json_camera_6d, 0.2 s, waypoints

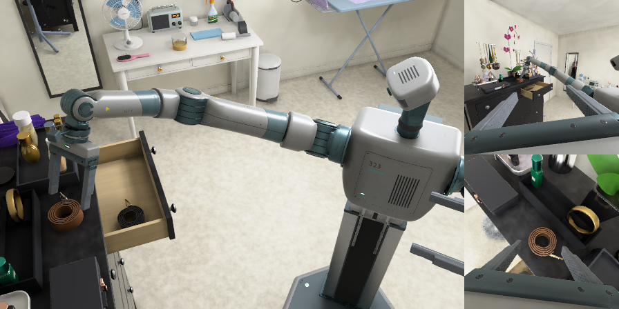R -442 115 1134, -22 93 31, -87 -32 36, 106. L 402 141 864, -84 -30 44, 52 -68 52, 128. Camera 1085, 0 -74 -67
{"right": {"position": [-0.442, 0.115, 1.134], "rotation": [-0.437, 0.190, -0.879, -0.873, -0.324, 0.364], "gripper": 0.106}, "left": {"position": [0.402, 0.141, 0.864], "rotation": [-0.144, -0.668, -0.731, 0.519, -0.679, 0.519], "gripper": 0.128}}

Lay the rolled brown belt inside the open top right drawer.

{"right": {"position": [-0.452, 0.151, 1.147], "rotation": [-0.434, 0.190, -0.880, -0.875, -0.323, 0.362], "gripper": 0.106}, "left": {"position": [0.402, 0.142, 0.864], "rotation": [-0.142, -0.668, -0.731, 0.519, -0.679, 0.519], "gripper": 0.128}}
